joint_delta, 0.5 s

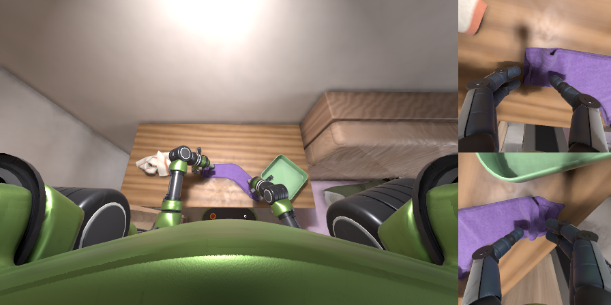R joints -18 -39 120 19 -44 150, 255 -137 825, 0 0 -100, -78 -63 0, 35, tips 0 -26 145, 12 25 147, -12 25 146. L joints -2 -14 105 40 -86 95, 371 141 825, 0 0 -100, 8 -100 0, 46, tips 0 33 146, 12 -30 146, -12 -31 146. Torso joints 713. Base. Head 0 66. Camera 90 0 1696, 41 0 -91, 0 -100 0

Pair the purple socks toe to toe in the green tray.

R498494540487468518511t500495500i500506500m500506500 L501498539499470524501t500500500i500500500m500500500 E500500
